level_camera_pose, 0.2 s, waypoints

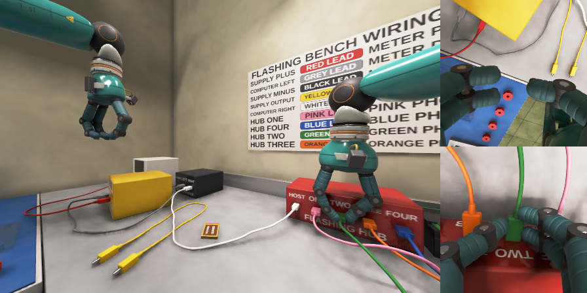R 247 136 298, -5 100 3, -88 -6 47, 9, tips 0 -13 145, 12 12 146, -12 14 147. L -268 -16 349, 0 100 0, 95 0 -32, 22, tips 0 20 130, 12 -19 130, -12 -19 130. Base. Head 36 0. Camera 186, 0 0 100, 100 0 0
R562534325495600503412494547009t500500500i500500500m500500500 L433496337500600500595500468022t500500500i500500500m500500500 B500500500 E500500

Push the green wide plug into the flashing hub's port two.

R561534324495600503412494547000t500512495i500492497m500489496 Lt500501500m500499500
